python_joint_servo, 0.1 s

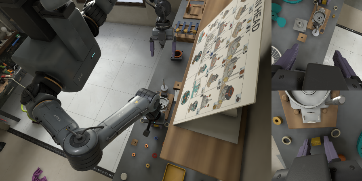R joints 102 24 -117 104 -66 6 71, 455 -115 26, 0 0 -100, 99 14 0, 38. L joints 119 66 -105 127 -62 24 80, 412 189 218, 9 -49 -87, -98 -18 0, 94. Torso joints 457. Base. Camera 631 -364 907, -34 40 -85, 91 36 -20
right.servo_j([1.784, 0.420, -2.042, 1.820, -1.155, 0.100, 1.231])
right.gripper.move(0.038)
left.servo_j([2.074, 1.154, -1.827, 2.212, -1.084, 0.426, 1.395])
left.gripper.move(0.094)
torso.move(0.457)
base.move(0.000, 0.000, 0.000)

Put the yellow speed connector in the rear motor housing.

right.servo_j([1.783, 0.420, -2.042, 1.821, -1.154, 0.099, 1.231])
right.gripper.move(0.000)
